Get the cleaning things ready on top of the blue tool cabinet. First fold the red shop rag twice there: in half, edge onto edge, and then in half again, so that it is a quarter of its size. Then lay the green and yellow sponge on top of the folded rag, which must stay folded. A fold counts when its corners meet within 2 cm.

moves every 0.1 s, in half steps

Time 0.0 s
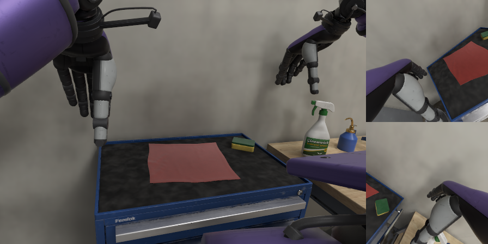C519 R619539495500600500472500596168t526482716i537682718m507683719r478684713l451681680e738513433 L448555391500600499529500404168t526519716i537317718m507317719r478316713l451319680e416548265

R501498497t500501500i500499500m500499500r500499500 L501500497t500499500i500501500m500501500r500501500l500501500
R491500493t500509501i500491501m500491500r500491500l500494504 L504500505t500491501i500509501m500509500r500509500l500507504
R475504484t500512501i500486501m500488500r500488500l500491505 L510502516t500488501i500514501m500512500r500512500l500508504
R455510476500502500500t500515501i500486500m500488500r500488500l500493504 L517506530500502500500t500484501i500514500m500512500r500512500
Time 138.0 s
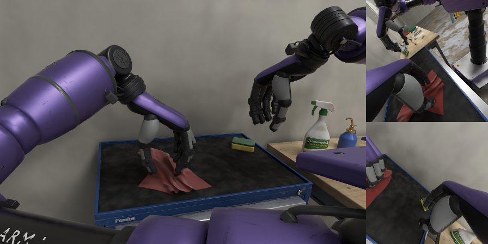C519 R573566441500600499461501592052t526545717i537621719m507624719r478624713l452628691e705505434 L489595409499600499405499470062t526459717i537375719m507366719r478371713l452367691e420555296

R444522463501496502500t500496501i500502500 L483472495502470499500i500512500m500512500r500513500l500511500
R443520466501496504500 L485478493502470499500t500491500i500513500m500512500r500512500l500511500
R446520469 L485484495502474499500t500490500i500507500m500512500r500512500l500512500
R470512481 L492492496501486497500t500491500i500506500m500512500r500505500l500512500
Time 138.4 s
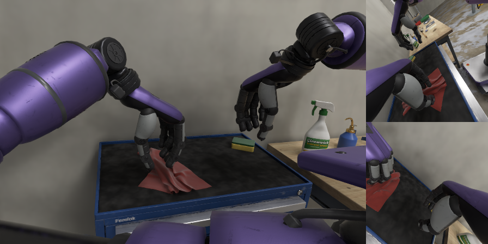C519 R560570435500600499459501591056t526541718i537623719m507624719r478624713l452628691e693506433 L485590409499600499414499449034t527448718i536391720m507383719r478388713l452383691e418552288

Lt500497500i500504500m500512500r500505500l500505500
Lt500497500m500506500r500503500l500504500
Lt500498499i500503499m500501499
Lt501488497i500506498m500501499
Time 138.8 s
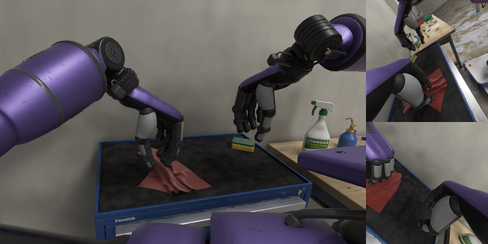C519 R559571434499600500459500591056t526541718i537623719m507624719r478624713l452627691e692507433 L485590409500600500414500448022t527443718i536395720m507393719r478393713l452389691e418552287

R501498497500500500500 Lt500499500i500499500m500502500
Lt499502501i500498501
R501498497 L503498497
hold
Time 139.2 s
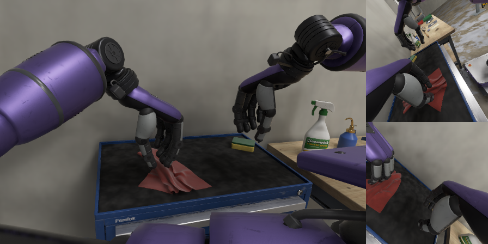C519 R559571434499600500459500591056t526541718i537623719m507624719r478624713l452627691e693507433 L485590409500600500414500448019t526441718i537395720m507395719r478394713l452391691e418553287

hold
R484504491 L497498497500492500500
R466510483500498500500 L492498496499484498500
R446518475 L488498496499476498500
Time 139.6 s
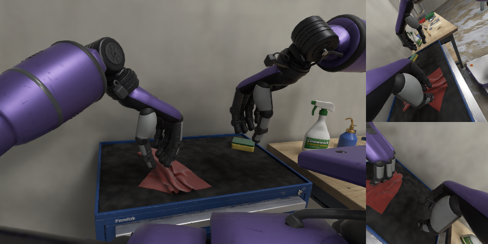C519 R556572433499600499459500591056t526541718i537623719m507624719r478624713l452627691e689507432 L484590409500600499418500443020t526441718i537395720m507395719r478394713l452391691e418552285

R437522472501496502500 L483502495499472498500
R434526471 L486502497502470499500
R435528473501496504500 L489502498502470499500
R435532473 L489502498502470499500
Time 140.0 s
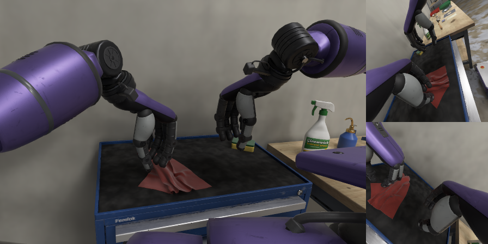C519 R544577428500600498457501590056t526541718i537623719m507624719r478624713l452627691e675509430 L482591408501600498430499428020t526441718i537395720m507395719r478394713l452391691e417551278

R437534474501496504500 L489504498501470497500
R439536473502496506500 L490506497501472497500
R439536473502496506500 L491506499502472499500
R439540473502496506500 L494508500502470499500
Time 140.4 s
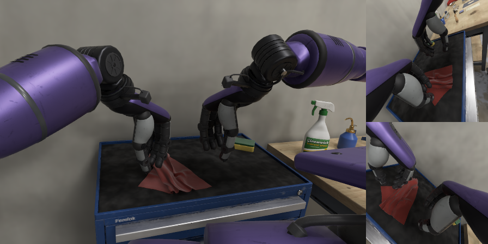C519 R528586423499600498454501589056t526541718i537623719m507624719r478624713l452627691e663513426 L479592409503600498451500413020t526441718i536395720m507395719r478394713l452391691e416550272

R440542475502496506500 L494512500502470499500
R442544476502496506500 L494516500500472500500
R447546477502496506500 L496520501500472500500
R455544480e465552491 L497526503502476499500
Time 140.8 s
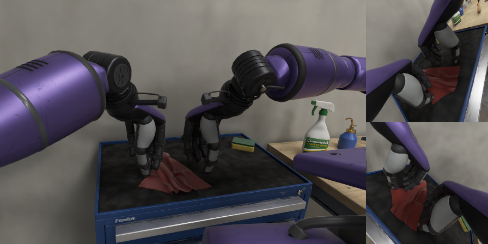C519 R516595418499600498451502587056t526541718i537623719m507624719r478624713l452627691e651519422 L477596410504600498473499404020t526441718i536395720m507395719r478394713l452391691e416550269

R463538486502498506500e473546497 L498530501503480501500e502508516
R479532490 L499530498e501508515
R495526493 L501524497503498501500
R503520497 L503522497
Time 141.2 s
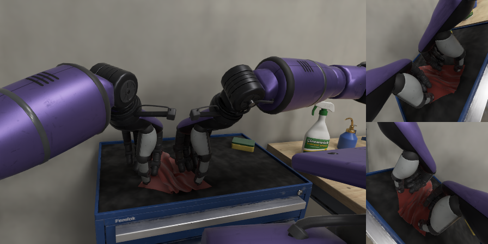C519 R510603416498600498451501587056t526541718i537623719m507624719r478624713l452627691e647524420 L477603410504600500482500402020t526441718i536395720m507395719r478394713l452391691e416550267

R504516499 L501518497500500500500
R504510501501502502500 L499508498500498500500
R509510501500506500500 L497510497500496500500
R517510505500510500500 L495510498500492500500m500499500
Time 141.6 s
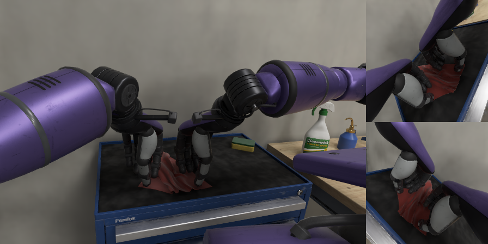C519 R511604416497600499452500588056t527541717i537623719m507623719r478624713l452627691e648524421 L477604410503600500484500401019t526441718i536395720m507395719r478394713l452391691e416550267

R524510506500512500500 L492508496500486500500
R531510508502516499500m499500501 L492508495500482500500
R537510508502520499500t498499500 L489508493500480500500m500499501
R539510509501522497500 L486508492500478500500
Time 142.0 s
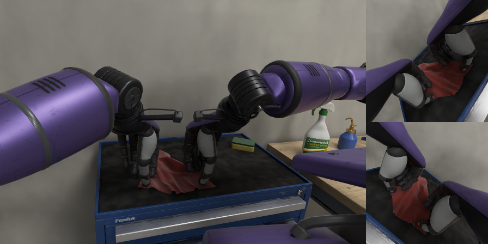C519 R517604418495600499463499593054t528542717i537623719m507622719r478624713l452627691e650523422 L475604410504600500496500400018t527440717i536395720m507395719r478394713l452391691e416550266

R540510511501520496500t497498501m500501501 L486508492500478500500
R540510511501520496500 L486510492498478501500t499503501i501499500
R538510510501520496500m500502501 L486510492498480501500
R532512507501518496500t497498500 L489508493498482501500
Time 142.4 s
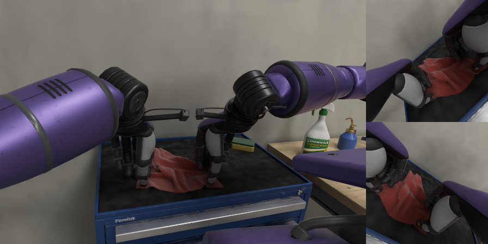C519 R524604420495600500477499597055t527541718i537623719m507622719r478624713l452627691e652523423 L473604409504600501512501401018t527439717i537395720m507395719r478394713l452391691e416550265

R527512505501514496500m500502501e501518504 L492508495499486503500t498504501
R520510503501510496500t497498500e499520503 L494510496499490503500i499500500
R515510501501506496500 L496510495498494501500t498504501
Rm500503501 Lt498505501
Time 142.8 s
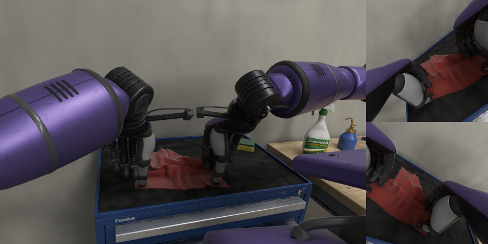C519 R529604422495600500487499599056t526540718i537623719m507622719r478624713l452627691e652523423 L471604408504600502522501402019t527440717i537394720m507395719r478394713l452391691e416551266

R504510499 Lt498505501
hold
Lt497505501
Lm500498501
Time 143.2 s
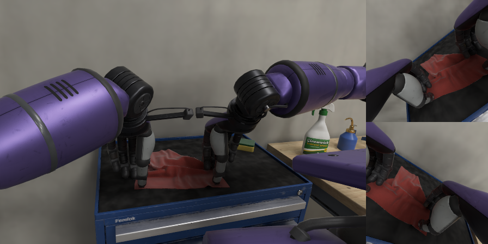C519 R529604422496600500487500599056t526540718i537623719m507623719r478624713l452627691e652523423 L471604408504600501522500402020t526441718i536394720m507395719r478394713l452391691e416551266

Rt499499500m500503501
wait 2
L499490496t498510501i500496500m500493501r500495500l500495500
L499474498t498520500i500487500m500483501r500487500l500487500
L501474504500506500500t500518499i500486500m500483500r500486500l500487500e501498532
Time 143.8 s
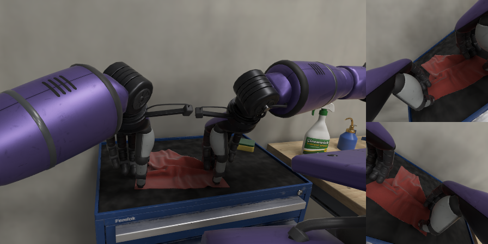C519 R529604422497600500487500599056t526540718i537623719m507623719r478624713l452627691e652523423 L471602408504600501522500402036t524451718i536390720m507387720r478388713l452385691e416550266

L504486511500514500500t502507499m500491499l500490500
Rt499500500m499504502 L502494518500518500500t502499500m500499499
Rt500500501 L501496521500520500500t502496500m500502500
Rt500500501 L502496516502520499500m500502500
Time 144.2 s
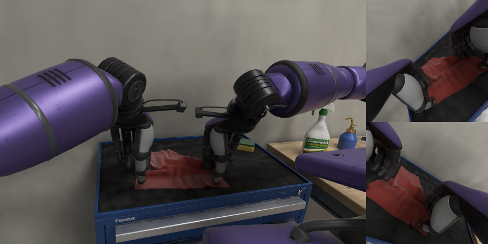C519 R529604422497600500487500599056t525540718i537623719m507623719r478624713l452627691e652523423 L471600412504600499509499400052t526458718i536380720m507379719r478379713l452375691e416550269

Rt501500500 L503496514502516499500
L501498508502510499500
L500500506503506501500
L503510501
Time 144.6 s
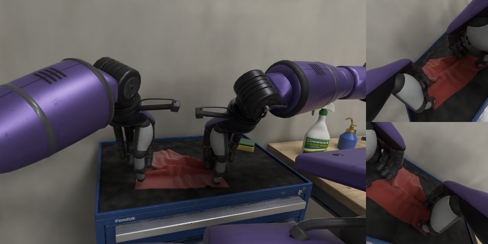C519 R529604422497600500486499599057t526540718i537623719m507623719r478624713l452627691e652523423 L472600414503600499499499400050t526457717i536380720m507380719r478379713l452375691e416550271

L502522499502500499500
Rt500501500m500503501 L501524497
L499518498
L500508500
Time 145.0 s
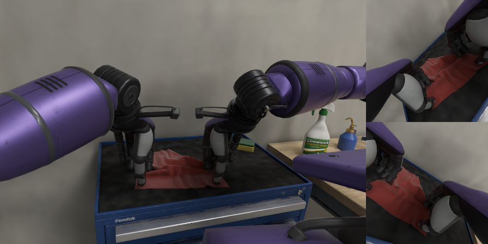C519 R529604422497600500486499599057t526540718i537623719m507624719r478624713l452627691e652523423 L472604414504600500499500400050t526457717i536380720m507380719r478379713l452375691e416551270

L501508497
Rm500502501
Rt501501500 Lm500499501
hold
Lt500499501i501500500
Rt500504500i500496500m500497501r500496500l500495500 Lt500496501i500505500m500503501r500504500l500504500
R501510496t500512500i500488500m500488500r500488500l500488500 L500510494t500488500i500512500m500511500r500512500l500512500
R501510491l500488500 L501510491t500487500i500513500m500512500r500512500
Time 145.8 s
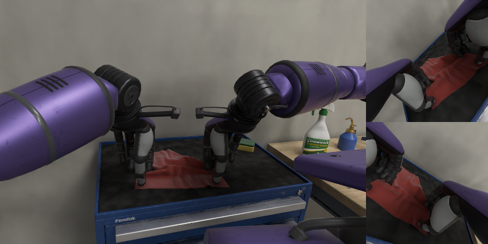C519 R529604422497600500486499599053t526542718i537621719m507622719r478622713l452625691e652523423 L472604414504600500499500400047t526455718i537383720m507382719r478381713l452377691e416551270

R502510489t500511500i500488500m500488500r500488500l500488500 L501510491t500486500i500512500m500512500r500512500l500512500
R501510491t500511500i500490500m500489500r500490500l500495500 L499510492t500495500i500506500m500505501r500505500l500506500
R502510493t500510500i500495500m500495500r500495500l500495500 L499510492t500495499m500504500r500504500l500505500
R502510493t500505500i500496500m500496500r500496500l501496500 L499510492t501494498i500504499r500507500l500507500
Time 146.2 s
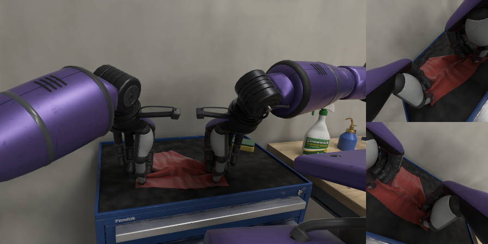C519 R529604420496600500486500599022t526556718i537605719m507605719r478606713l451611691e652523423 L472604412504600500499500400020t526442718i537396720m507396719r478394713l452391691e416551268

R502510493t500501499i500499500m500500501r500497500l501495500 L499510492t501487497i500508498m500503499r500507500
R502510495t501508497i500494498m500497499r500493500l500493500 L499510492t502483495i499510497m500503498
R502510493t502516495i500491497m500496498l500494500 L498508490t501489497i500506498m500502499r500502500l500502500
R500510489t502518495i500490497m500496499 L498506490t500498499i500502499r500502500l500502500
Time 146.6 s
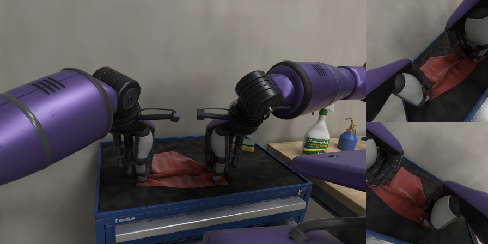C519 R530604419497600500487500599009t527565715i537599718m507601717r478600713l452603691e652523423 L472604411504600500499500400001t528429714i536404718m507400717r478401713l452398691e416551266

R500506489 L500504489t500502501i500500501m500499502
R502504489t500506498i499496499 L501504491t499504502i500499501
R503506490t500502500r500499500l500499500 Lt499505502i500498501r500501500
R503506490t500500501i500498500 L500506494r500502500l500502500
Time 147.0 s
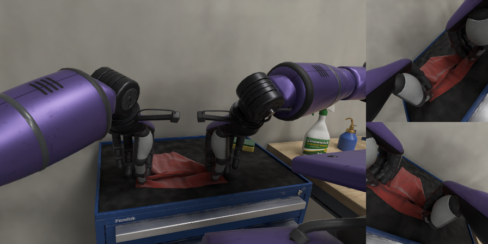C519 R530604418496600501487499599000t527573713i536597718m507598717r478599713l452602691e651523423 L472604410504600501499501400004t527432716i536403718m507400718r478403713l452399691e416550265

Rt500497501i500499500m500501501r500498500l500499500 Lt500503501m500500501
R500506494t500495502l500498500 Lt500504501
Rt500495502i500501501m500501502r500498500 Lm500499501
Rt500495502
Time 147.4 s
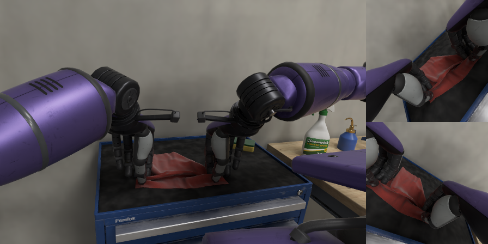C519 R530604417496600501487499599002t527570715i536596718m507598717r478596713l452600691e651523422 L472604410504600501499501400006t527434716i537402719m507401718r478405713l452401691e416550265

Rt500494502i500502501 Lt500503501i500499501
Ri500501501r500499500l500499500
Lt500503501
Rr500499500l500499500 Lr500501500l500501500
Rt500503499i500498499m500499500r500499500l500499500 Lt500496499i500503499m500501500
Rt501512497i500493498m500497500 Lt501487496i500507497m500503499
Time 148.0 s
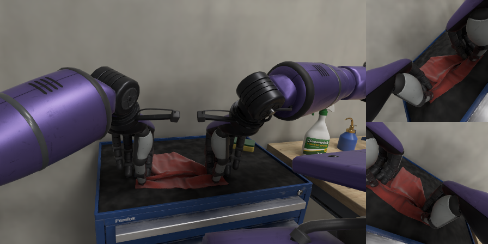C519 R530604417497600501487499599004t527567716i536597719m507598718r478595713l452598691e651523422 L472604410504600500499500400006t527435717i536403719m507401718r478405713l452402691e416550265

Rt502520493i500489496m500495498 Lt502479493i499511496m500505498
Rt502517494m500496499 Lt502482494i499509497m500504499
Rt502517494m500497499r500499500l500499500
R501506497i499490497 Lt502483494i500510497m500502500r500501500l500501500
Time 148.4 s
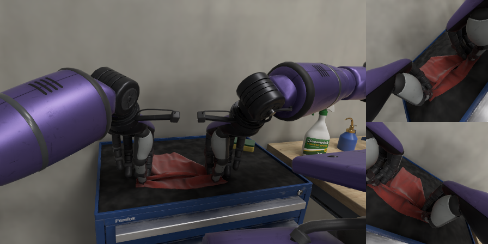C519 R530604417496600501487499599000t527572715i537595718m507593716r478594713l452597691e651523422 L472604410504600500499500400000t527429715i536405718m507406717r478406713l452402691e416550265

Rl500499500 Li500511497
Rm500499500r500499500l500499500
Rt502517494i499489496l500499500 Lt502482494m500501500r500501500l500501500
Rr500499500 Li499511496m500502500
Rm500499500r500499500l500499500 Lr500501500l500501500
Li499512496r500501500l500501500
R501498497 L501498497t502481494r500502500l500502500
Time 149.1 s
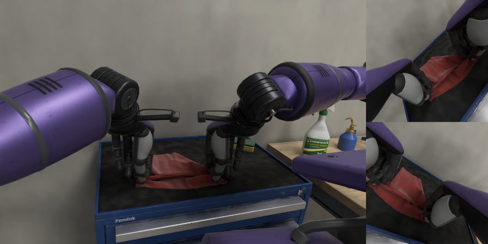C519 R530604417496600501487499599000t527572715i537595718m507592717r478592713l452595691e651523423 L472604410504600500499500400000t527429716i537405719m507408717r478408713l452404691e416550265

R501486497m500499500 L501486497
R501472497 L499472498i499513495m500502499
R501460497 L499460498t502481493i498514495r500501500l500501500
R501456497t502518494 L501456497m500503499
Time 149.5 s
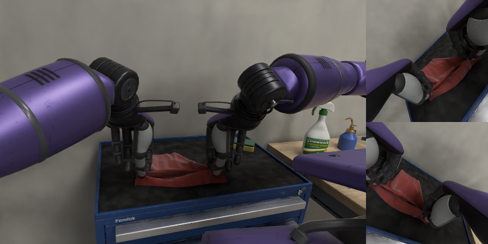C519 R530598417497600500487499599000t527572715i537595719m507592717r478592713l452595691e651520422 L472598410504600500499500400000t526427716i537404720m507408717r478409713l452406691e416549266

R501460497r500499500 L502458499
R501472497m500499499 L500472500i499515495
R501486497i499488496m500498499l500499500 L501486497
Ri499487496
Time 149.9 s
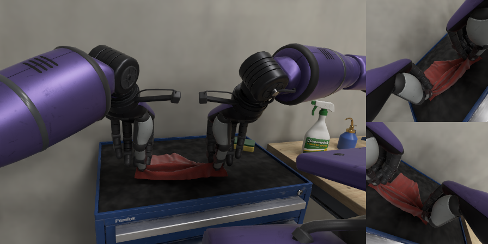C519 R530593417497600500487499599000t527572715i537595719m507592717r478591713l452595691e651517421 L472593410504600500499500400000t526427716i537405720m507408717r478410713l452406691e416549267

R499500498 Lr500501500l500501500
hold
Rr500499500
Rt502518493
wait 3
